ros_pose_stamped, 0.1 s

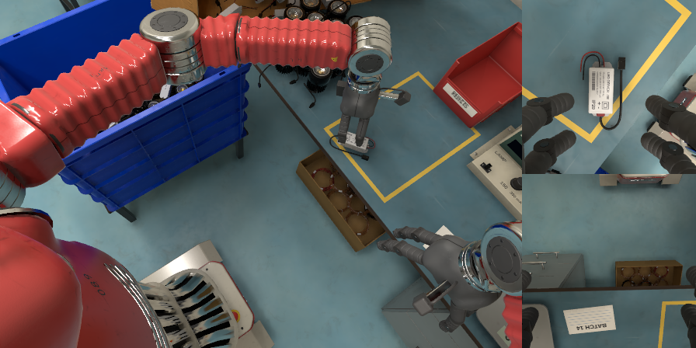R 517 -191 722, 0 0 -100, 0 100 0, 126, tips 18 -74 147, 18 74 147, -18 74 147, -18 -74 147. L 677 114 602, 11 -17 -98, -81 -58 1, 60, tips 18 38 147, 18 -38 147, -18 -38 147, -18 37 146. Camera 258 -73 1285, 23 28 -93, 83 -56 4
right_pose: {position: {x: 0.5169, y: -0.1907, z: 0.7216}, orientation: {x: 0.000, y: -1.000, z: 0.000, w: 0.001}}
right_gripper: {position: 0.1261}
right_thumb: {thumb_x: 0.0184, thumb_y: -0.0738, thumb_z: 0.1467}
right_index: {index_x: 0.0184, index_y: 0.0737, index_z: 0.1467}
right_middle: {middle_x: -0.0184, middle_y: 0.0737, middle_z: 0.1467}
right_ring: {ring_x: -0.0184, ring_y: -0.0737, ring_z: 0.1467}
left_pose: {position: {x: 0.6772, y: 0.1143, z: 0.6015}, orientation: {x: 0.885, y: -0.455, z: 0.089, w: 0.051}}
left_gripper: {position: 0.0599}
left_thumb: {thumb_x: 0.0184, thumb_y: 0.0382, thumb_z: 0.1467}
left_index: {index_x: 0.0184, index_y: -0.0376, index_z: 0.1470}
left_middle: {middle_x: -0.0184, middle_y: -0.0376, middle_z: 0.1470}
left_ring: {ring_x: -0.0184, ring_y: 0.0375, ring_z: 0.1465}

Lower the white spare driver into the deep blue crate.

right_pose: {position: {x: 0.5165, y: -0.1901, z: 0.7219}, orientation: {x: 0.000, y: -1.000, z: 0.000, w: 0.000}}
left_pose: {position: {x: 0.6863, y: 0.1065, z: 0.6009}, orientation: {x: 0.884, y: -0.455, z: 0.095, w: 0.050}}
left_gripper: {position: 0.0605}
left_index: {index_x: 0.0184, index_y: -0.0373, index_z: 0.1465}
left_middle: {middle_x: -0.0184, middle_y: -0.0373, middle_z: 0.1465}
left_ring: {ring_x: -0.0184, ring_y: 0.0382, ring_z: 0.1469}
